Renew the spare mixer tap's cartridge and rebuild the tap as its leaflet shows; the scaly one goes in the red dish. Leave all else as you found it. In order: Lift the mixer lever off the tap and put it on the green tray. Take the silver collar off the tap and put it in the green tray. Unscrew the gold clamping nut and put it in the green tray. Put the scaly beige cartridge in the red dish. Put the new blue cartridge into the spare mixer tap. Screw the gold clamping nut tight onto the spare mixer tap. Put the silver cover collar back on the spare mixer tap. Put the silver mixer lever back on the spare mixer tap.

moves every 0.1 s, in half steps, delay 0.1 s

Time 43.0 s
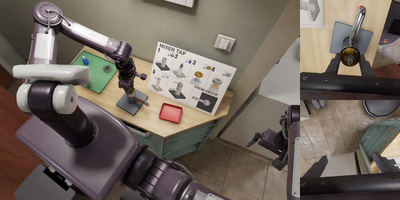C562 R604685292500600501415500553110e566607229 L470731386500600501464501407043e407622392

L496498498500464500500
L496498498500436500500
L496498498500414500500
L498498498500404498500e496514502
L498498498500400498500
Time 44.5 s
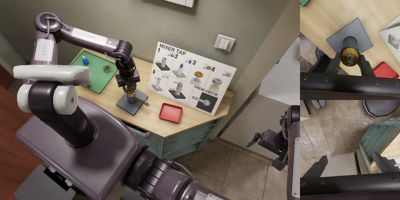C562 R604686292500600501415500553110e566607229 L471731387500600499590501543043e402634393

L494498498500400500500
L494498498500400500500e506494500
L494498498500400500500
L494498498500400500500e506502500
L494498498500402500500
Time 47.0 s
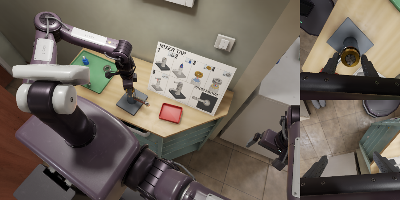C562 R604686292500600501415500553110e566607229 L470731387500600499497501600053e403633393

L496498498500598498500
L498498498500598498500
L498500500500600500500e514482499
L498500500500600500500
L498500500500598500500
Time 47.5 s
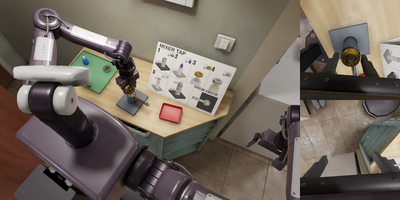C562 R603685292500600501415500553110e566607229 L470731387499600499580501560053e404628393

L496500498500598500500e512482497
L496498498500600498500
L496498498500600498500
L496498498500598500500
L498498500500598500500e504498500
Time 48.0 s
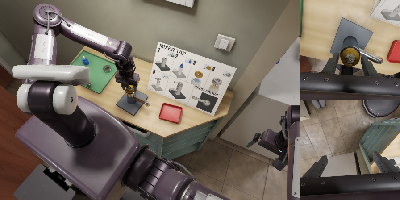C562 R604685292500600501415500553110e566607229 L471731386499600500595500468053e406624392

L498500500500600500500
L496500500500600500500e498506502
L498498500500598498500
L496500500500598498500
L498498498500596500500e502504502
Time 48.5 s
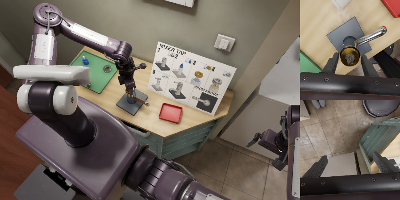C562 R604685292500600501415500553110e566607229 L470731386500600500529500404053e406623392

L498498498500580500500
L496500500500560500500
L498500500500532500500
L498498500500510500500
hold
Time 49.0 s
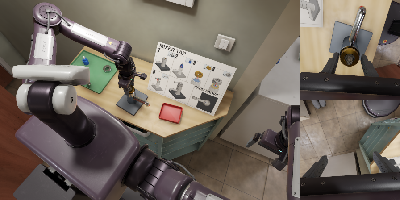C562 R604685292500600501415500553110e566607229 L470731386500600500465500406053e407623392

L496500498500500500478
hold
hold
L498498500
hold
hold
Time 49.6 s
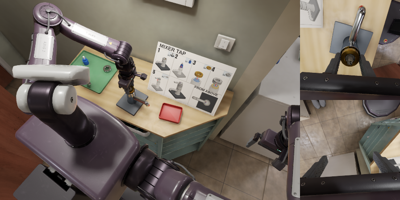C562 R604685292500600501415500553110e566607229 L470731386499600501464500407044e407623392

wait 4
L496498496
hold
hold
L498494496500484498500
L498492496500464498500
L498490496500436500500
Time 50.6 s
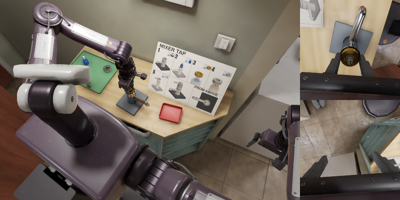C562 R604685292500600501415500553110e566607228 L470731386500600501469500405043e406623392

L498490496500412500500
L498492496500402498500
L498492496500400500500e496512502
L498492496500400500500e498510502
L498492498500400500500e498512502
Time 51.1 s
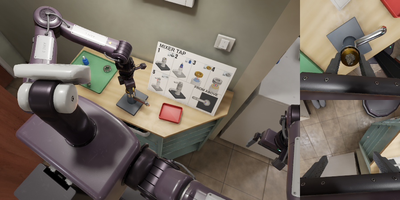C562 R603685292500600501415500553110e566607228 L470731386499600500546500411043e405628393

L496492498500398500500
L496492498500398500500
L496492498500400500500
L496492498500400500500e502510500
L496492498500400500500
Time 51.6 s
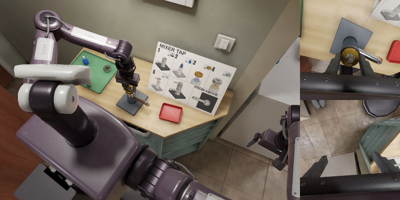C562 R604685292500600501415500553110e566607228 L471731386500600500599500487043e403632393

L496492498500402500500
L494492498500402500500e504494500
L494492498500400500500e504490500
L494492498500400502500e500500502
L494492496500400500500e502504500
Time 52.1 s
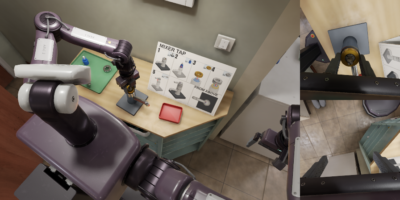C562 R604686292500600501415500553110e566607228 L471731387500600499560500580043e402634393

L494492496500400500500e504494500
L494492496500402502500e508494500
L494492496500402502500e500502502
L494492496500400500500e502502500
L494492496500400500500e504490500
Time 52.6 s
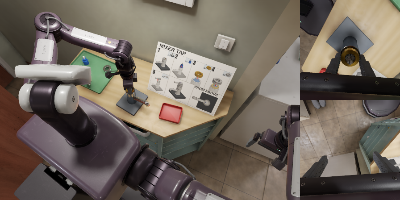C562 R604686292500600501415500553110e566607228 L471731387501600500479500598043e402634393

L494492496500404500500e504496500
L494494496498420500500e502502500
L496500498498442500500
L496500498498468500500
L496498498
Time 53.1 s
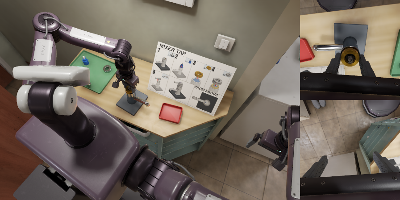C562 R603685292500600501415500553110e566607229 L470730386501600500415501552043e401634393

hold
hold
L496474498
L494450500e500468494
L488442505e494452490
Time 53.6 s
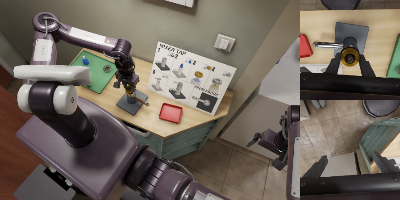C562 R604685292500600501415500553110e566607229 L470728386501600499413501548043e401633393

L477446511500502500500e481452487
L453474530500506500500e459472486
L432508547500508500500e443496485
L421532554500510500500
L421542554500510500500
